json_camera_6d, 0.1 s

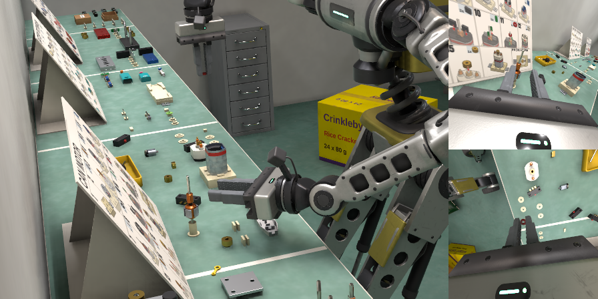R -49 -192 1711, 8 92 37, -96 17 -23, 11. L -8 75 1292, -90 -2 44, 41 -43 80, 31. Base. Camera 642, -8 -93 -37
{"right": {"position": [-0.049, -0.192, 1.711], "rotation": [0.275, 0.339, -0.900, -0.958, 0.173, -0.227], "gripper": 0.011}, "left": {"position": [-0.008, 0.075, 1.292], "rotation": [-0.176, -0.902, -0.395, 0.406, -0.432, 0.805], "gripper": 0.031}, "base": [0.000, 0.000, 0.000]}

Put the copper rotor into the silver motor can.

{"right": {"position": [-0.049, -0.192, 1.711], "rotation": [0.275, 0.339, -0.900, -0.958, 0.173, -0.227], "gripper": 0.000}, "left": {"position": [-0.015, 0.079, 1.292], "rotation": [-0.116, -0.924, -0.363, 0.436, -0.376, 0.818], "gripper": 0.031}, "base": [0.000, 0.000, 0.000]}
